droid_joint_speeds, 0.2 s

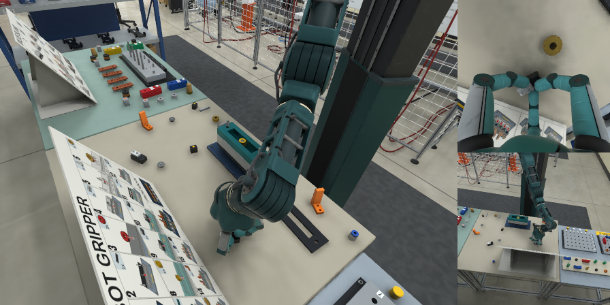R joints -60 42 35 -33 -99 -57, 360 372 14, 0 0 -100, -48 88 0, 13, tips 0 -17 136, 9 5 132, -14 8 136. Torso joints 737. Base. Camera 431 658 551, -13 -72 -68, -99 14 4

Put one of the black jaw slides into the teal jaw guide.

[0.00, -0.06, 0.22, -0.01, -0.13, -0.08, 1.00, 0.000, 0.009, 0.000, 0.005, -0.003, 0.002, 0.000, 0.000, 0.000, 0.000, 0.000, 0.000, 0.00]
